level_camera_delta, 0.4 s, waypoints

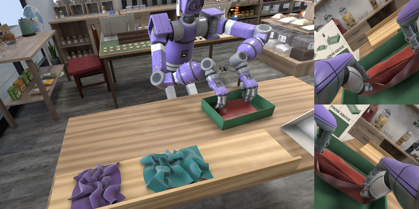R 294 597 821, 5 99 -13, 32 -14 -94, 0, tips 15 35 126, 22 50 126, 4 51 126, -13 47 122. L 440 597 869, 5 99 -13, -31 14 94, 0, tips 15 -38 125, 20 -53 126, 4 -53 126, -13 -47 122. Base. Camera 658, -4 57 82, 100 7 0

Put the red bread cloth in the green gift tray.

R496500498t500512496i499493497m501495498r500500500 L500500500500500500499t502478491i500513495m500507497r500500500 B500500500
